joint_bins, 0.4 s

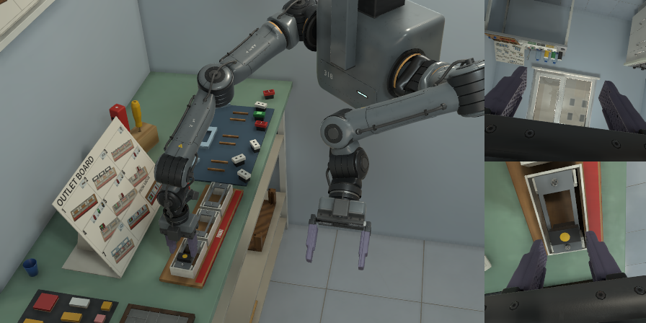R joints 79 -1 -109 37 -70 9 92, 607 -85 95, -1 0 -100, -63 78 0, 52. L joints 143 47 -147 129 -81 -39 -156, 512 431 420, 67 56 -50, -64 77 0, 94. Torso joints 603. Base. Camera 1136 1103 1403, -42 -66 -62, -81 58 -7

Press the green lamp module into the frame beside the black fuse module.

130 129 129 129 127 128 128 141 128 128 128 128 128 128 128 255 128 128 128 128
